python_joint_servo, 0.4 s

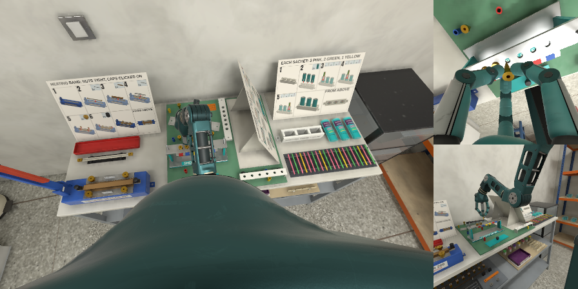R joints -1 15 103 22 -82 149, 509 47 170, 1 0 -100, -82 -58 -1, 12, tips 0 -11 152, 15 9 152, -12 7 152. Torso joints 798. Base. Head -7 62. Camera 93 -8 874, 47 -6 -88, -12 -99 0
arm.servo_j([-0.015, 0.255, 1.791, 0.378, -1.436, 2.605])
arm.gripper.move(0.012)
arm.move_thumb(0.000, -0.011, 0.152)
arm.move_index(0.015, 0.009, 0.152)
arm.move_middle(-0.012, 0.007, 0.152)
torso.move(0.798)
base.move(0.000, 0.000, 0.000)
head.move(-0.121, 1.082)

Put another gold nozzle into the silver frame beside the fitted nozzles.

arm.servo_j([-0.013, 0.230, 1.769, 0.382, -1.407, 2.591])
arm.gripper.move(0.000)
arm.move_thumb(0.000, -0.003, 0.148)
arm.move_index(0.001, 0.002, 0.144)
arm.move_middle(0.002, 0.001, 0.144)
